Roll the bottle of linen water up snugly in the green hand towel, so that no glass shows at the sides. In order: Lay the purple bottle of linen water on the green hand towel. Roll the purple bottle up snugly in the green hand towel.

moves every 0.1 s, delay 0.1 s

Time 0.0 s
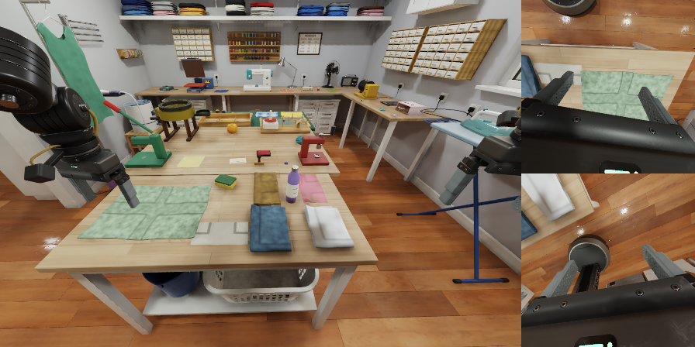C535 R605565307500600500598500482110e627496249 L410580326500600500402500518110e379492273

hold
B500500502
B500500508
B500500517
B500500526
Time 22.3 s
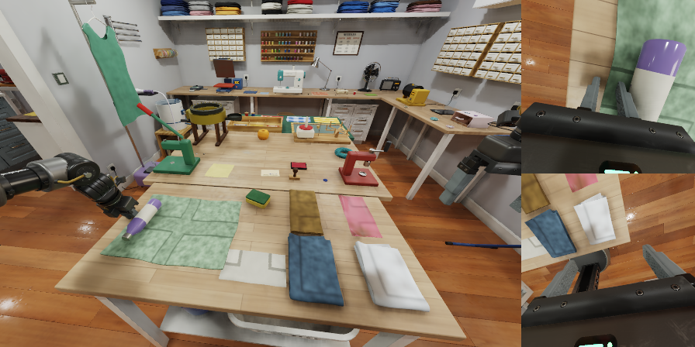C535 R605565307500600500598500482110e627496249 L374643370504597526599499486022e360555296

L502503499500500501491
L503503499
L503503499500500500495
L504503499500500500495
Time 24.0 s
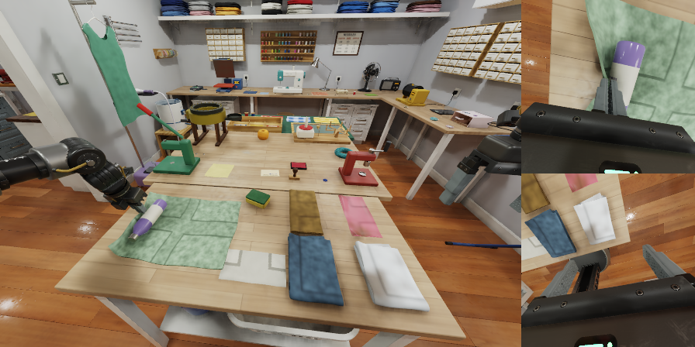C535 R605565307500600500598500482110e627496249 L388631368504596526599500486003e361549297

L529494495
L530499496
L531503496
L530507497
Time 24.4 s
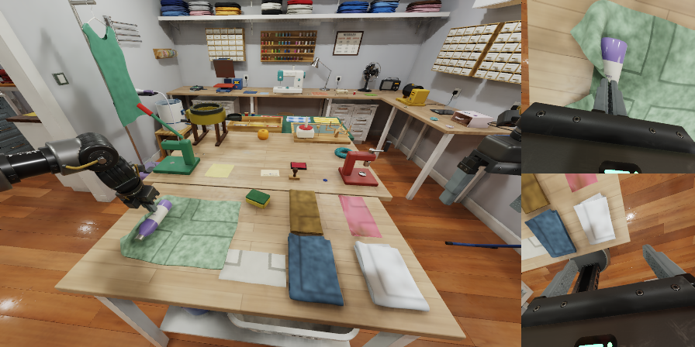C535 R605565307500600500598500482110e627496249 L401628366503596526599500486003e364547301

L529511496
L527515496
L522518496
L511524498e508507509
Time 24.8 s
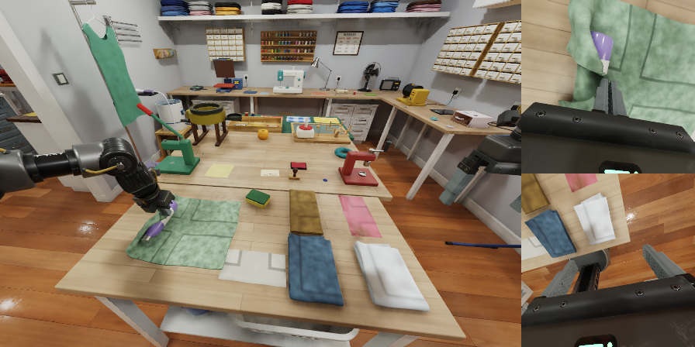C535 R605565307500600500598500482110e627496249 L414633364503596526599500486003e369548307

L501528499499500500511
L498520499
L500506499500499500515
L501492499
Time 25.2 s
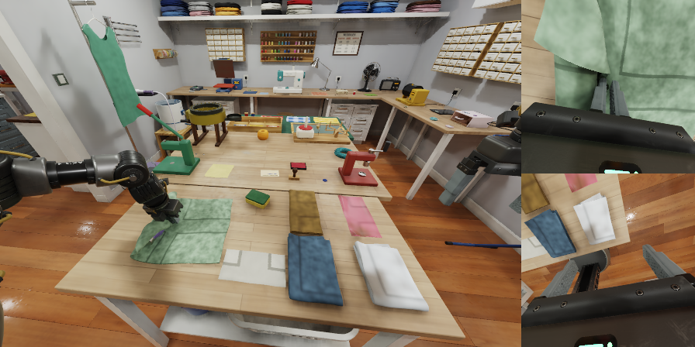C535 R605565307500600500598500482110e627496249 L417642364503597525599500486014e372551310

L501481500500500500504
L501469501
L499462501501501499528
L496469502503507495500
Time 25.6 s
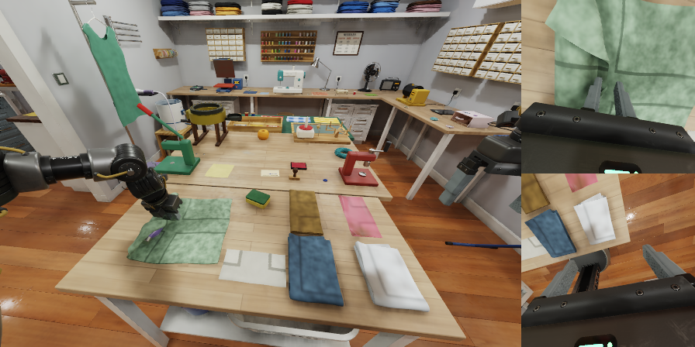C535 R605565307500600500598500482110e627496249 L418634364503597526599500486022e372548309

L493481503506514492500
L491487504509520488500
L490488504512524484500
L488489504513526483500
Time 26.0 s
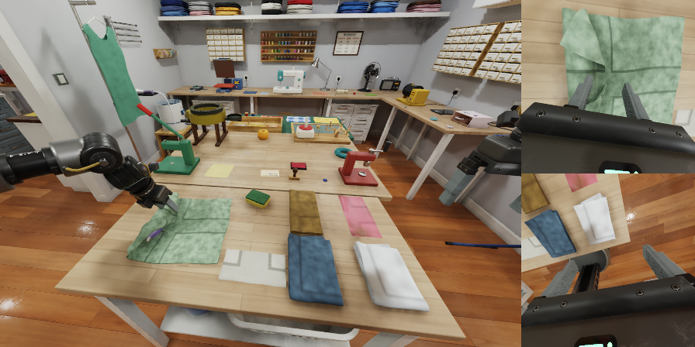C535 R605565307500600500598500482110e627496249 L416624365520593531594491468050e362548298

L488490504513526483500
L489492504513526483500
L489494503513526483500
L488496502513526483500
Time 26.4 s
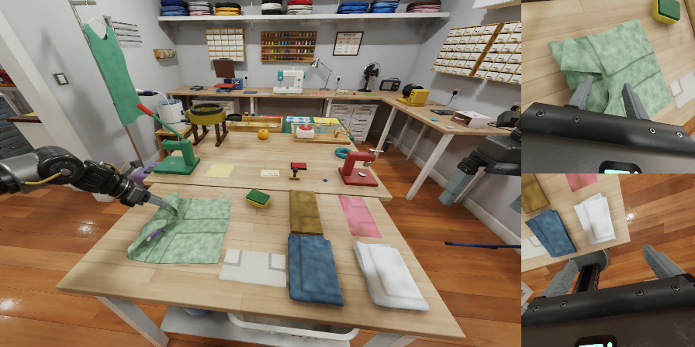C535 R605565307500600500598500482110e627496249 L411619367555577533570479431050e353555285

L486497501513526483500
L486499500513526483500
L487501500513526483500
L487504500513526483500
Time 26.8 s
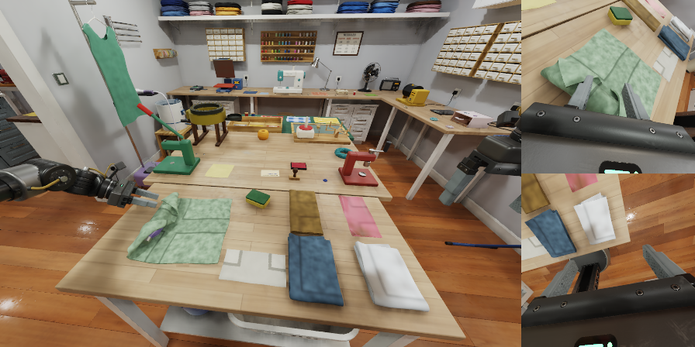C535 R605565307500600500598500482110e627496249 L405618367582554518532482407050e355559289

L487506500512525483500e534525542
L489508499510521486500
L492510497507516491500
L497506498504508495500
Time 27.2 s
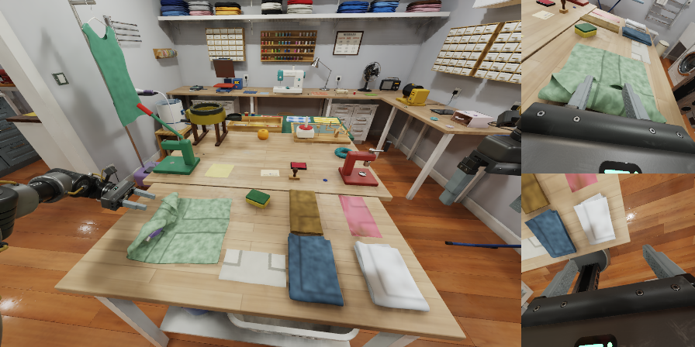C535 R605565307500600500598500482110e627496248 L399620367595531493494497400050e368568305

L501503498
hold
L501500500499500500500
hold
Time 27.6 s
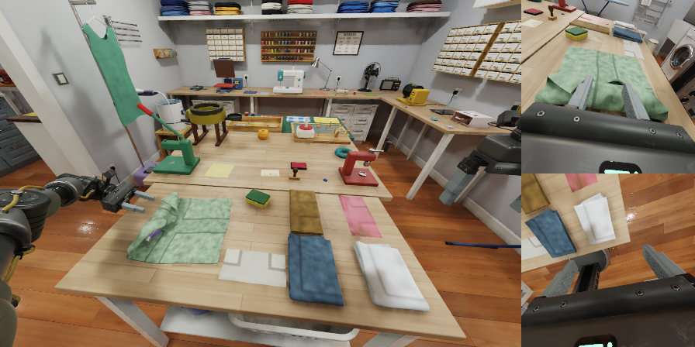C535 R605565307500600500598500482110e627496249 L398622366595528487487501401050e372573309

hold
L512509499500500500484
L521517497
L516518497
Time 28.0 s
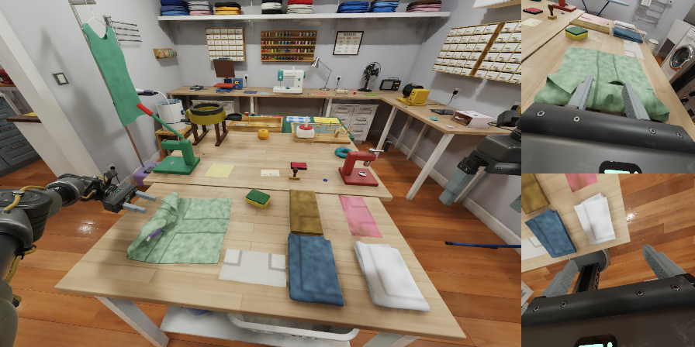C535 R605565307500600500598500482110e627496248 L400623366595527487486500401050e372574309

L509516499
L517511499
L529508497
L534510495
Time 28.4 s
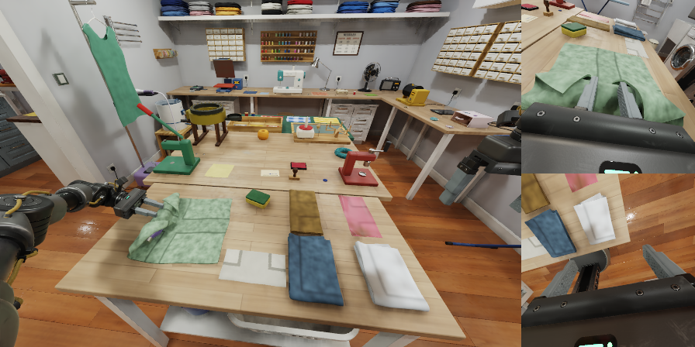C535 R605565307500600500598500482110e627496249 L409629366596526487486501401034e371576308

L534511495
L533511495
L533511494
L533513494
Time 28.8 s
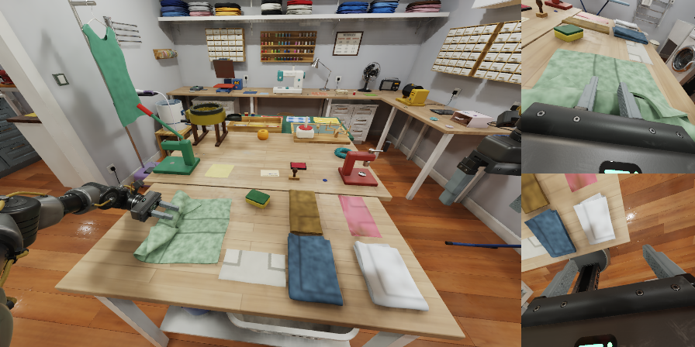C535 R605565307500600500598500482110e627496249 L422630364596526487486501401034e369575306

L531512495
L516499497
L498484499498500500516
L482480501
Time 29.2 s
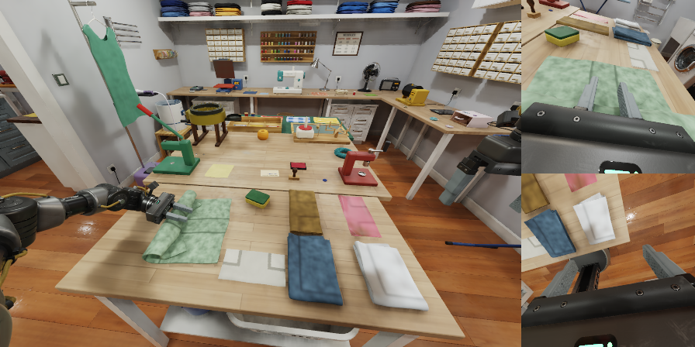C535 R605565307500600500598500482110e626496249 L433630362595528487486501401034e367573304

L472483502
L468487502
L467489504
L459493505
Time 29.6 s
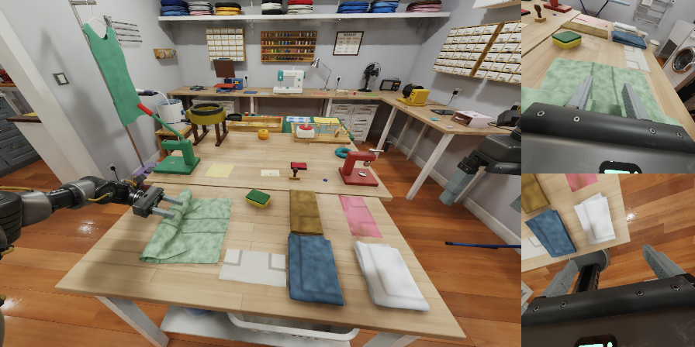C535 R605565307500600500598500482110e627496249 L423623363595528487486500401050e366569304

L454495504e507499507
L470497502e506501506
L490498501e503501503
L500500500500500500500e502501501
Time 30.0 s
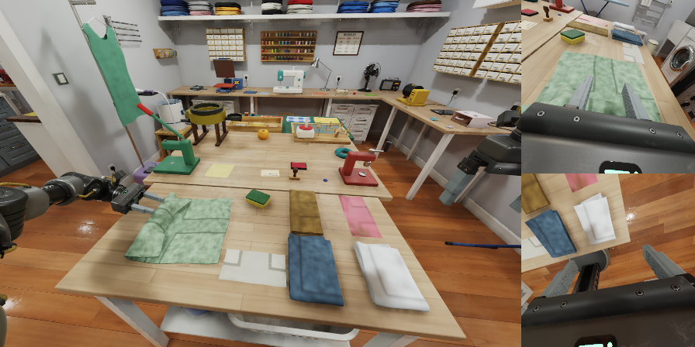C535 R605565307500600500598500482110e627496248 L407621364595527487486500401050e368568305

hold
L501500500
hold
L498501500
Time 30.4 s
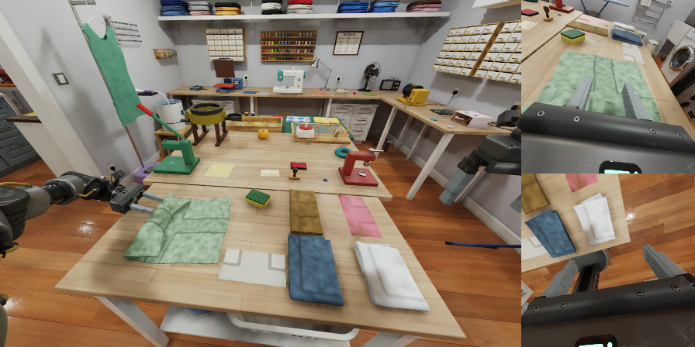C535 R605565307500600500598500482110e627496249 L407621364595527487486500401050e368568306

L490510502
L484520504
L489521503
L501517501
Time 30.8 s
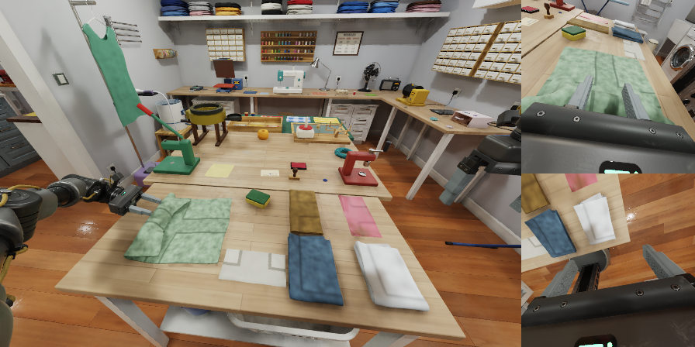C535 R605565307500600500598500482110e627496249 L403625365595528487486500401050e371573308

L517510498
L531507495
L537510495
L537510496
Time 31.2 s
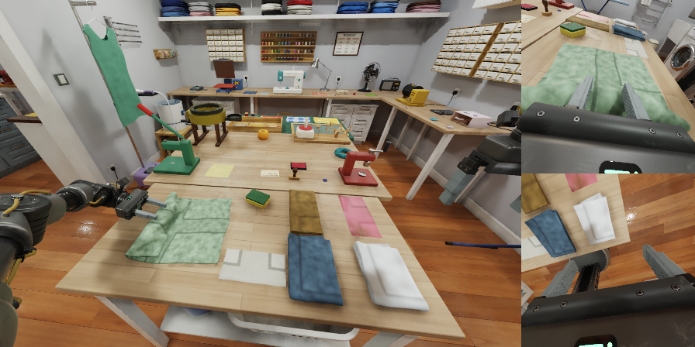C535 R605565307500600500598500482110e626496249 L409629365595527487486500401050e371575308

L536510496
L536511495
L537512495
L534512495
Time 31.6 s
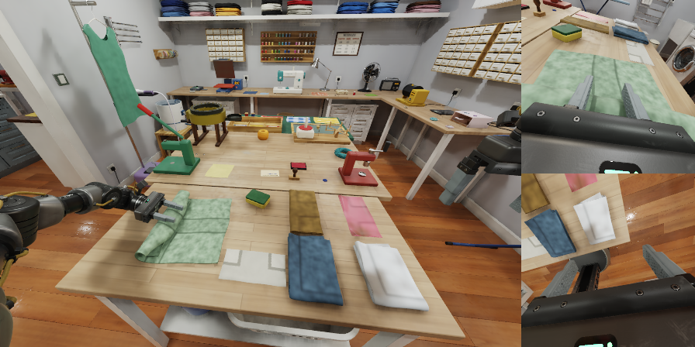C535 R605565307500600500598500482110e626496249 L425631363595527487486501401050e369575306

L521511496
hold
hold
hold
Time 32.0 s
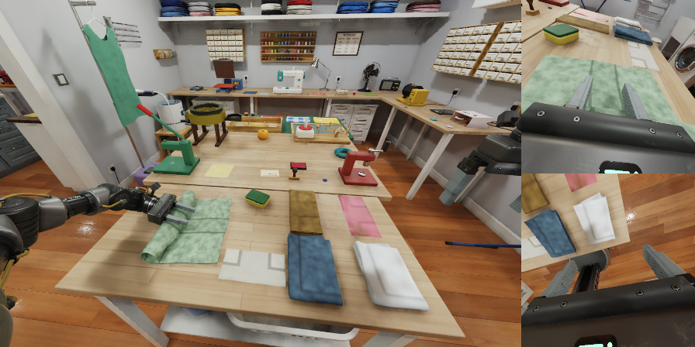C535 R605565307500600500598500482110e626496249 L435632362595529487486501401050e369575306

L503484499499500496500
L500465499498500495500
L467469504
L430486509500499497500
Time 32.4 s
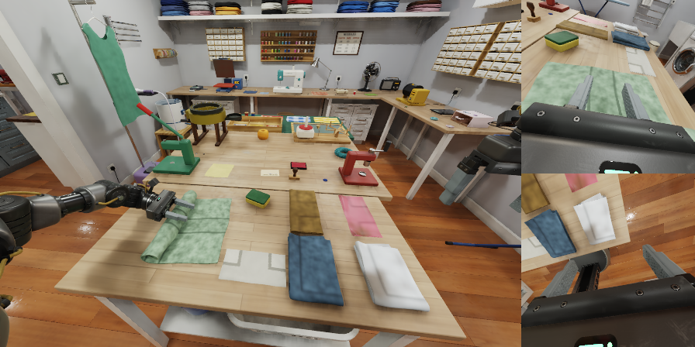C535 R605565307500600500598500482110e627496248 L436625361596526486486500401050e367573303

L418498511
L444514507e513517510
L481527502500501500500
L513522498
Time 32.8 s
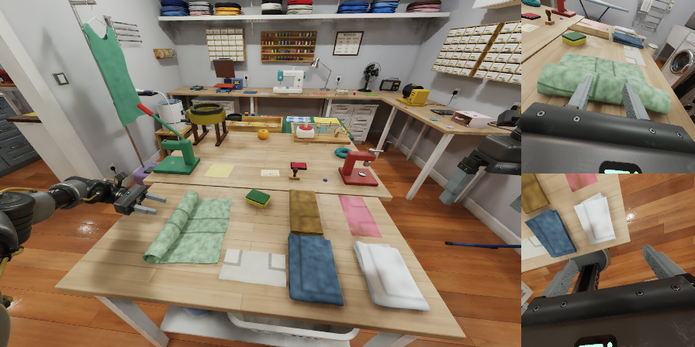C535 R605565307500600500598500482110e627496248 L407626365596524487487500401050e371577307

L534508496
L540501495
L541501495
L540503495
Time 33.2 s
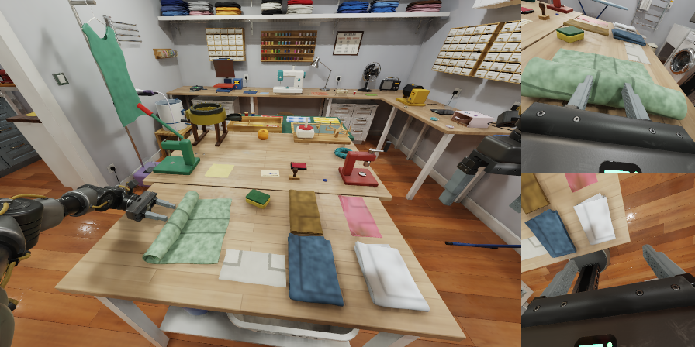C535 R605565307500600500598500482110e627496249 L418630364596524487486500401050e369576305

L541507494
L542512494
L539516495
L523515497
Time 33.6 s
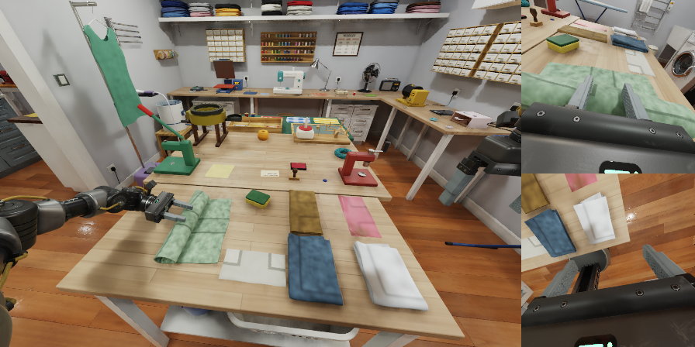C535 R605565307500600500598500482110e626496249 L438629362597522486486501401050e369577306

L507514498
L499514500
hold
hold
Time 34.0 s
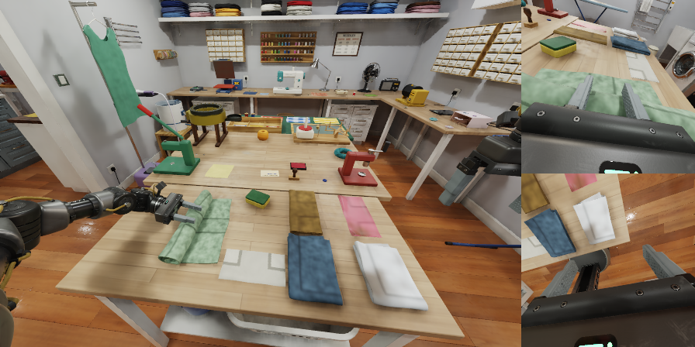C535 R605565307500600500598500482110e626496250 L443629361596522487486501401050e369577306

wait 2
L514515498
L530515496
L538515495
L537509495
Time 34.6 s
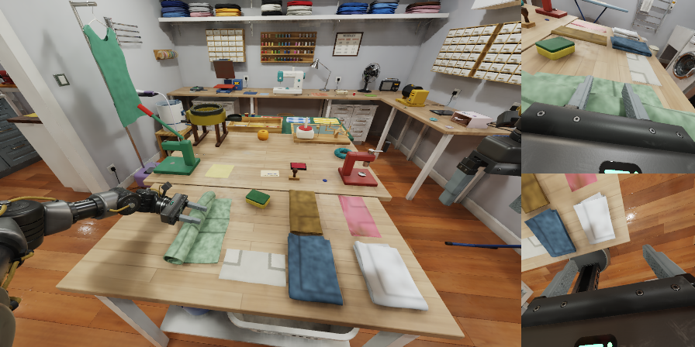C535 R605565307500600500598500482110e627496250 L450630360596523486486501401050e370578307

L526488498
L504467501
L453472508
L411494512
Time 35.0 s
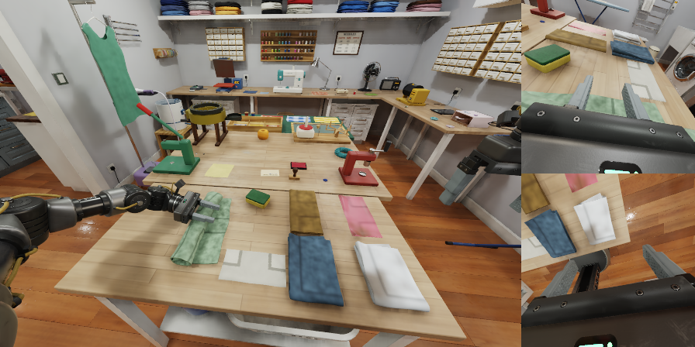C535 R605565307500600500598500482110e627496248 L460624358596524487486500401050e371576306

L429515509
L474526503
L515521498
L537508495
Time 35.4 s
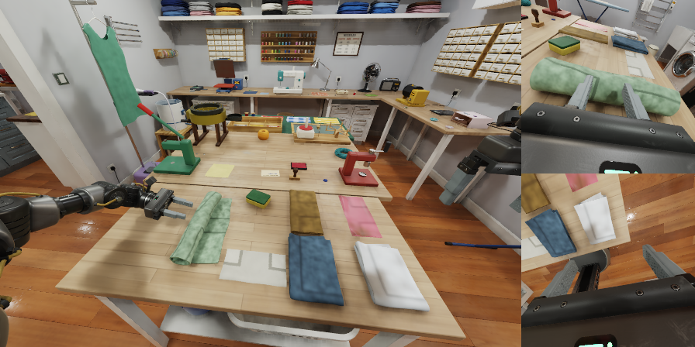C535 R605565307500600500598500482110e627496249 L435627362596524487487500401050e369575304

L545502492
L544506492
L544512494
L544514495
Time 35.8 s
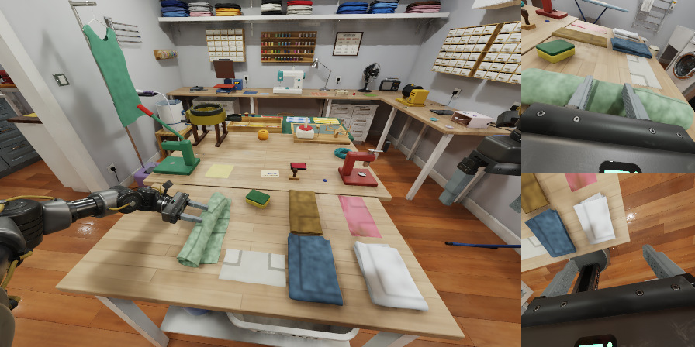C535 R605565307500600500598500482110e627496249 L451628360596523487486501401050e370578307

L541515494
L539516493
L524516495
L507515498
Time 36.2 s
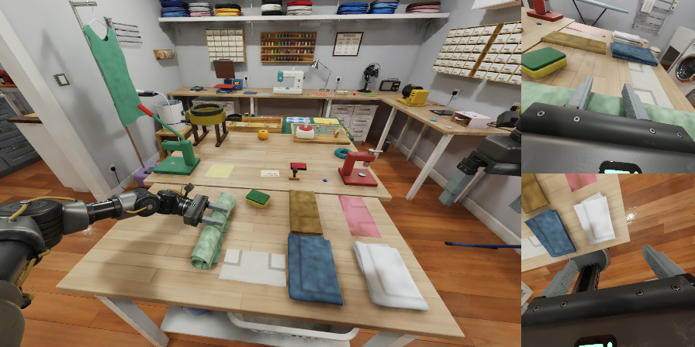C535 R605565307500600500598500482110e627496250 L470629358597523487486502401050e376582311

hold
hold
hold
L509514499
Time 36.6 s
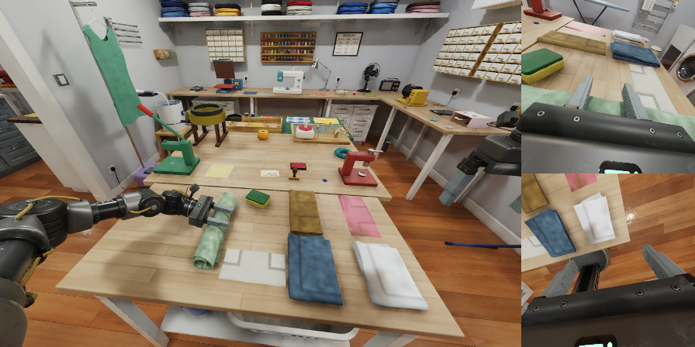C535 R605565307500600500598500482110e627496250 L473629357596524487486502401050e376582311

L520510498
L519490497
L503470499
L455473505
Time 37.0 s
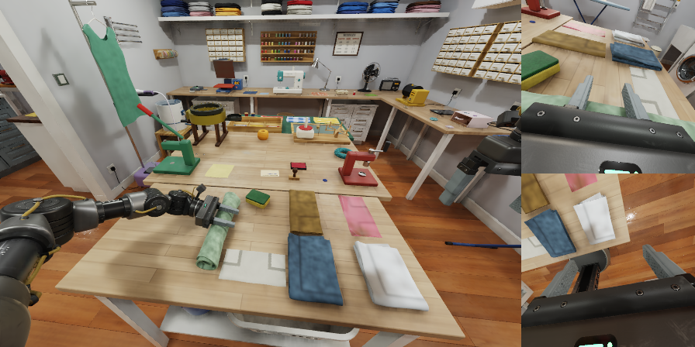C535 R605565307500600500598500482110e627496249 L479628356596525487486500401050e378581312

L414491508
L431514507
L475527503
L514522499
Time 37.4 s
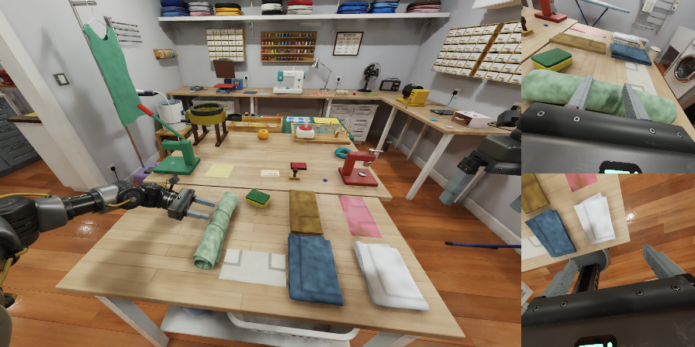C535 R605565307500600500598500482110e627496249 L456623359596524488487501401050e369576306

L532507497
L538502495
L539506494
L538511495
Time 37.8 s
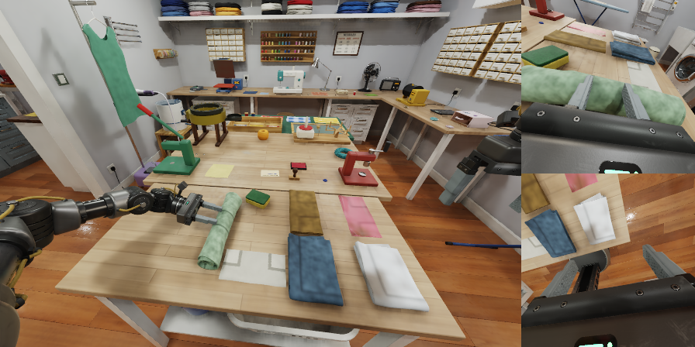C535 R605565307500600500598500482110e627496249 L467627358596523487486501401050e374581310

L534513496
L521511498
hold
L498508501
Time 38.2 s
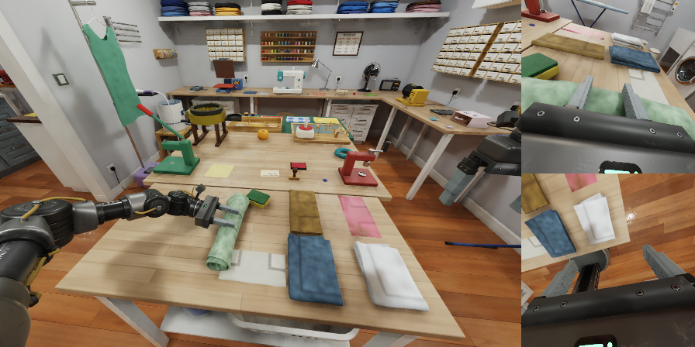C535 R605565307500600500598500482110e626496249 L479629356596522486486501401050e378583312

hold
hold
L499502501499499502514
L499494501
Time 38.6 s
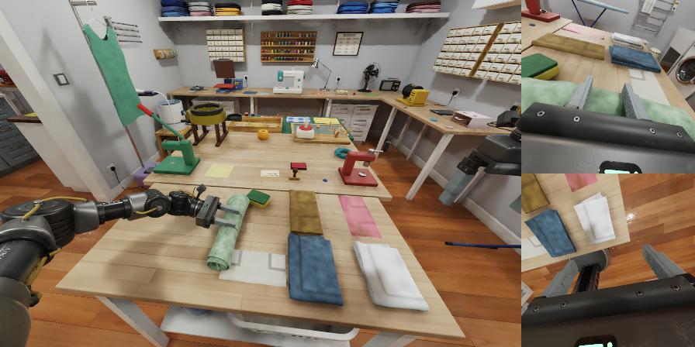C535 R605565307500600500598500482110e627496249 L479629356596523486486501401050e379583312

L495481502500500501500
L489470502501500501540
L475468502500500501540
L460471505500500500540
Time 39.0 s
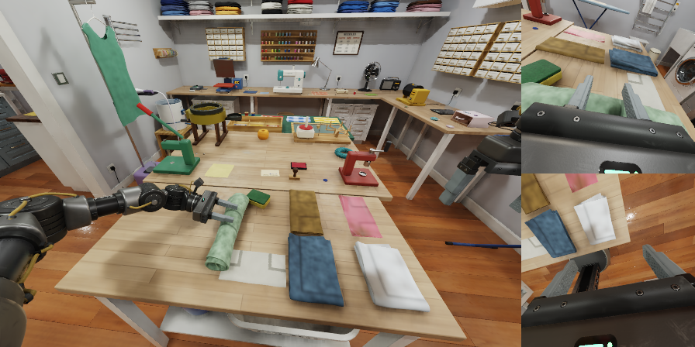C535 R605565307500600500598500482110e627496248 L477621356596524487486500401051e376578310

L452477507500500500540
L450481508500500500530
L451487507
L457492505
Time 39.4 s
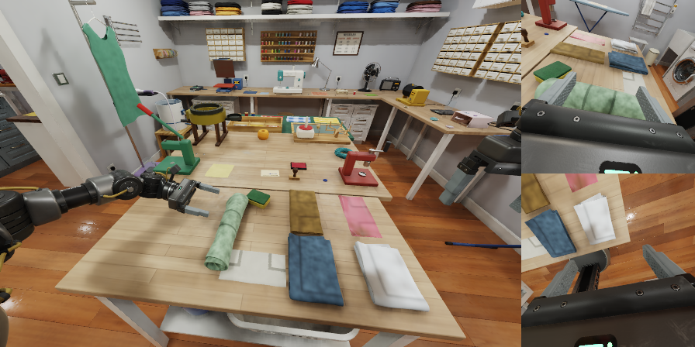C535 R605565307500600500598500482110e627496248 L458610359596524488487500401108e367571304

L475496502
hold
hold
hold
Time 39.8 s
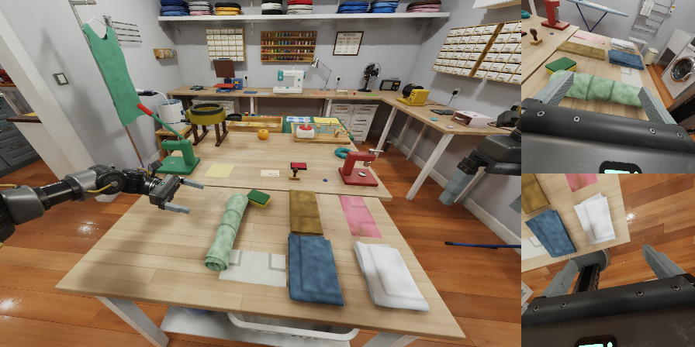C535 R605565307500600500598500482110e627496249 L446608360596524487487500401109e364568301

L500500500
hold
hold
hold
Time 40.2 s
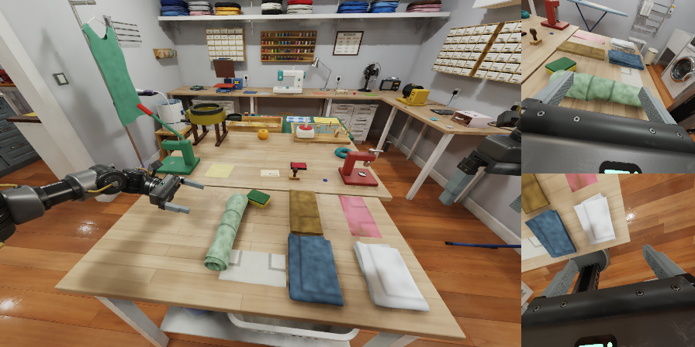C535 R605565307500600500598500482110e627496249 L446608360596524487487500401109e364568301

hold
hold
hold
hold
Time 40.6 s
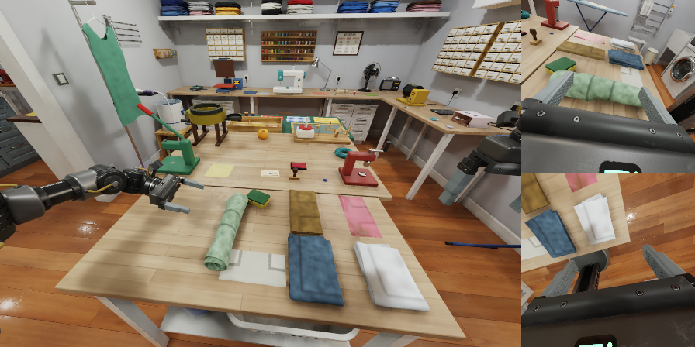C535 R605565307500600500598500482110e627496249 L446608360596524487487500401109e364568301

done
